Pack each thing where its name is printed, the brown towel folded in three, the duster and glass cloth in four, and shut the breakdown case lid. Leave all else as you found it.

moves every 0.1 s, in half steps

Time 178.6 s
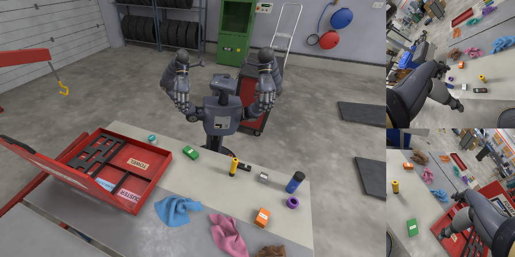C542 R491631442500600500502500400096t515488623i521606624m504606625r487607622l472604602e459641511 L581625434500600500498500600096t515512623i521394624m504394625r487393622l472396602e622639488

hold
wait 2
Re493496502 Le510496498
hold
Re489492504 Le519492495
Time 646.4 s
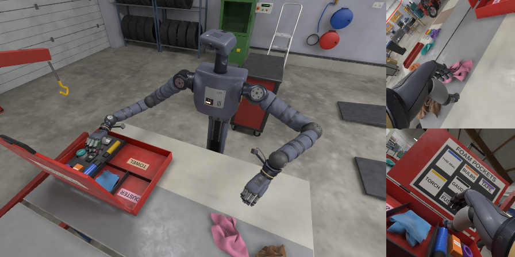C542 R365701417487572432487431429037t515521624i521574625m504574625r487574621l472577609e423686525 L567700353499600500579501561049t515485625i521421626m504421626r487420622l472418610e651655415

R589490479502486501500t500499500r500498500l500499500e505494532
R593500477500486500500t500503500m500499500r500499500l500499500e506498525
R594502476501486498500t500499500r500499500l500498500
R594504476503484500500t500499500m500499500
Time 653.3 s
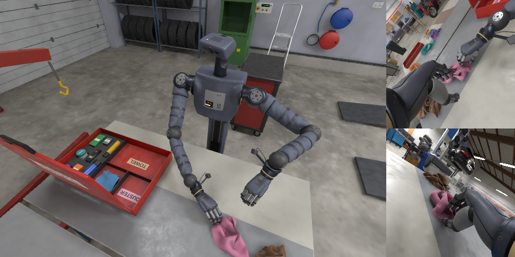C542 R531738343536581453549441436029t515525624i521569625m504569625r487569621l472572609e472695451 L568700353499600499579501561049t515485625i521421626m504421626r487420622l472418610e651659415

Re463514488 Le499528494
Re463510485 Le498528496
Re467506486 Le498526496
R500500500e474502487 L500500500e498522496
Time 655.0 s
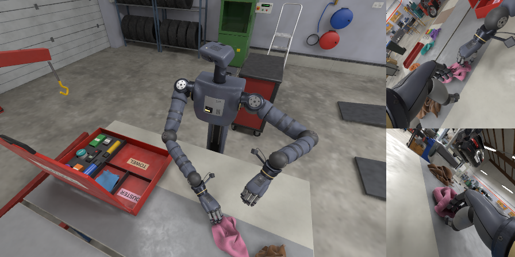C542 R532740343520590461556457429020t515531623i521566625m504567625r488563621l472566609e465697445 L568700353499600500579501561049t515485625i521421626m504421626r487420622l472418610e651667413

R503502497514508527500t501511497i500494498m500497499r500499500e516470474
R504502498515506525500t502519494i500489497m500494498r500498500l500498500e517462470
R504502498515506525500t502516495m500494499l500498500e522456469
R504502498514506527500t501509497i500495499r500498500l500498500e528454469
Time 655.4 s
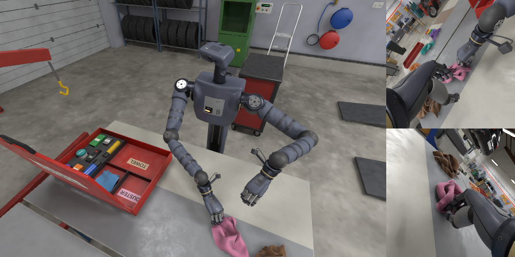C542 R531741343503595470558474423002t517544620i521558623m504563624r488562621l472564609e469689438 L568700353499600500579501561049t515485625i521421626m504421626r487420622l472418610e651667413

R504502498514506524500i499496500m500497500r500497500l500498500
R504502498512504520500t500501500i499496500r500497500l500497500
R503500497509502515500t499497501i500498500m500499500r500497500l500497500
Rt499496502i500499500m500500501r500497500l500497500
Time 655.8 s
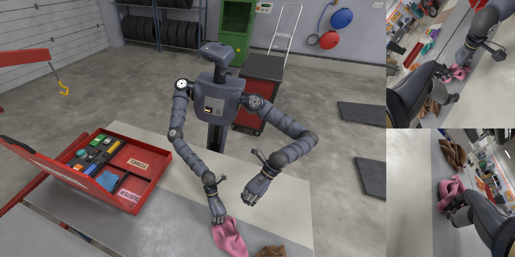C542 R532741343485597480558492419000t516545620i520558624m504559624r488559621l472561609e476683434 L568700353499600500579501561049t515485625i521421626m504421626r487420622l472418610e651667413

R499500502t499495503i500501500
Rt499494503i500502501m500501501
Rr500499500l500499500
Rt500497501r500499500l500498500
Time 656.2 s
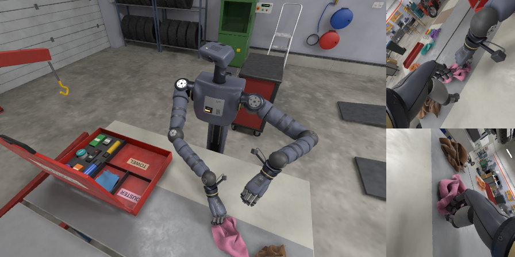C542 R532741343484597480558493419007t515538623i521559625m504560625r488556621l472558609e477683434 L568700353499600500579501561049t515485625i521421626m504421626r487420622l472418610e651667413

hold
R500500500t500498500r500499500
R500502500
R500504500i500501500
hold
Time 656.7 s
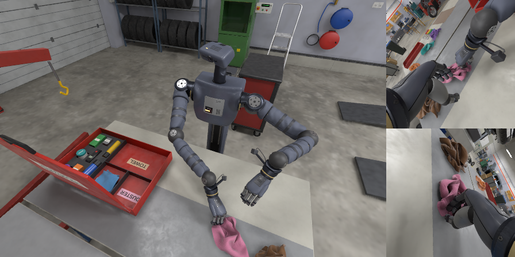C542 R532742343484597480558493419009t515536623i521559625m504560625r488555621l472557609e477683434 L568700353499600500579501561049t515485625i521421626m504421626r487420622l472418610e651667413

R500502500t500499501
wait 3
Rt501501500i500499500m500499500
Rt501506498i500496499m500498499
Rt502512496i500493498m500496499
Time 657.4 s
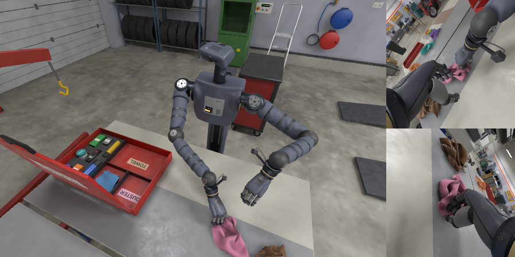C542 R532742343484597480558493419004t515539623i521557624m504559624r488555621l472557609e477683434 L568700353499600500579501561049t515485625i521421626m504421626r487420622l472418610e651667413

Rt502516494i500492498m500496499
Rt501509497i500496499
Rt500505498r500499500l500499500
Rt500506498r500498500
Rt500503499i500498499m500499500l500499500
Rt500501500i500499500
Rt500502500
Ri500498500l500499500
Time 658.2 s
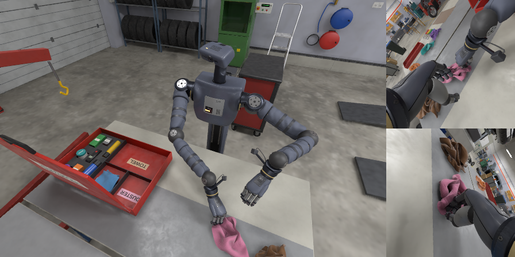C542 R532742343484597480558493419000t515542623i521556624m504556624r488553621l472556609e477683434 L568700353499600500579501561049t515485625i521421626m504421626r487420622l472418610e651667413

Rt501506498i500496499m500499500
R499496502t501508497i500495498m500498499r500499500l500499500e494492498
R497490503t501509496i499494498m500497499
R495484503t501506498i499496499
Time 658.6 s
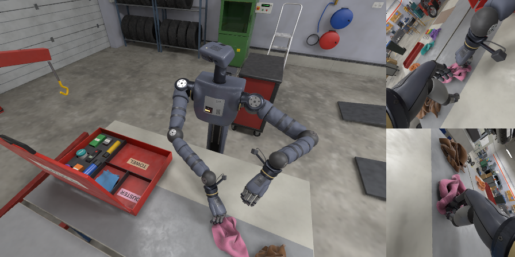C542 R531741343484597480558493419000t515543622i521555624m504555624r488552621l472555609e476682434 L568700353499600500579501561049t515485625i521421626m504421626r487420622l472418610e651667414

R493482505t500502499i500498499m500499500
R493480505i500498499l500499500
R496480505i500497499r500499500e484484495
R496482505e485480493
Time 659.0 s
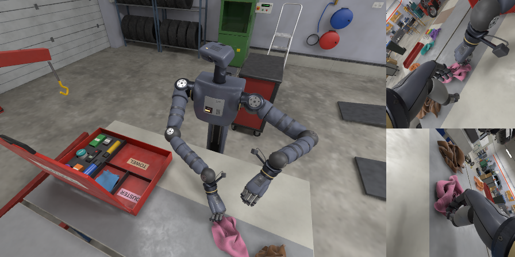C542 R530736344484597480558493419000t515544622i521554624m504555624r488552621l472554609e472680433 L568700353499600500579501561049t515485625i521421626m504421626r487420622l472418610e651667413

R495482503e485480496
R496484505e488486496
R496486502
R497494503
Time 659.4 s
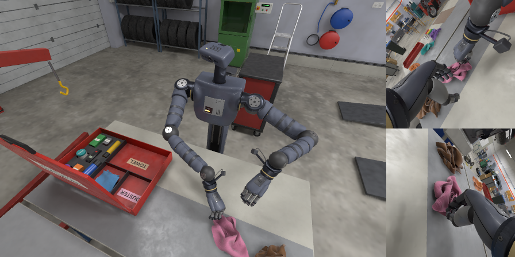C542 R529733345484597480558493419000t515543622i521554624m504555624r488551621l472554609e470677433 L568700353499600500579501561049t515485625i521421626m504421626r487420622l472418610e651667413

Rt501502500
R500500500
hold
R500498500
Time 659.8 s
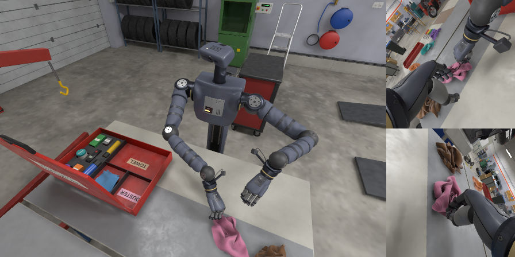C542 R529733345484597480558493419000t515544623i521554624m504555624r488551621l472554609e469677433 L568700353499600500579501561049t515485625i521421626m504421626r487420622l472418610e651667413

R497494500500502500500
R496490502
R493480505498504499500
R491472505497506497500
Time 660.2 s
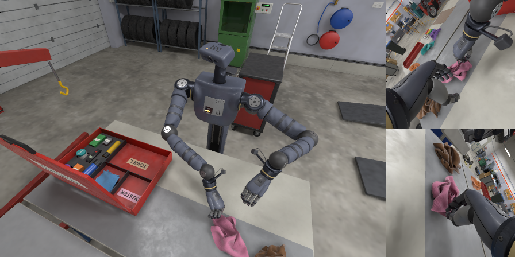C542 R528730345484597480556492418000t515544623i521554624m504555624r488551621l472554609e468677433 L568700353499600500579501561049t515485625i521421626m504421626r487420622l472418610e651667413

R489464507498508496500
R488460508500510497500
R487456507500510497500
R488456508498508496500
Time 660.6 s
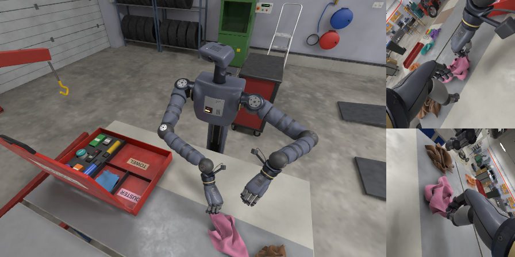C542 R526721347486597480550489414000t515544623i521554624m504555624r488551621l472554609e463674433 L568700353499600500579501561049t515485625i521421626m504421626r487420622l472418610e651667413

R487458507498508496500
R487458507498510496500
R485456509498510496500e479478501
R483454512498510496500
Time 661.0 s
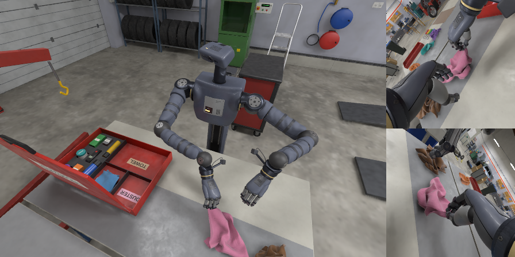C542 R523712349487597479543486411000t515544623i521554624m504555624r488551621l472554609e458671434 L568700353499600500579501561049t515485625i521421626m504421626r487420622l472418610e651667413

R476454514500512497500
R472452516499512494500
R466448516498512493500
R464448520499514494500
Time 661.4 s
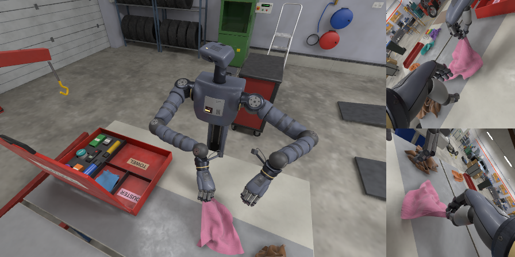C542 R516701352489597479534483407000t515544623i521554624m504555624r488551621l472554609e452667435 L568700353499600500579501561049t515485625i521421626m504421626r487420622l472418610e651667413

R462448521498514496500
R464446520497514495500t501503499m500499500
R464446520498514493500
R464448520499514494500e470474512
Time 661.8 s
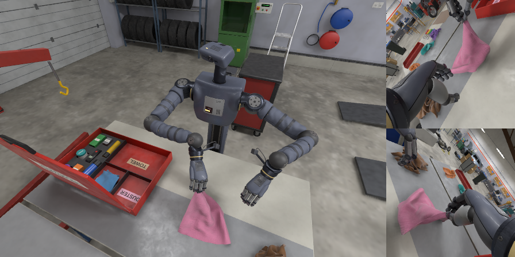C542 R508689357491597478523480405000t515544622i521554624m504555625r488551621l472554609e444664438 L568700353499600500579501561049t515485625i521421626m504421626r487420622l472418610e651667413

R462448518498514496500
R461446520498514496500
R462448521498512496500
R464450520499512494500
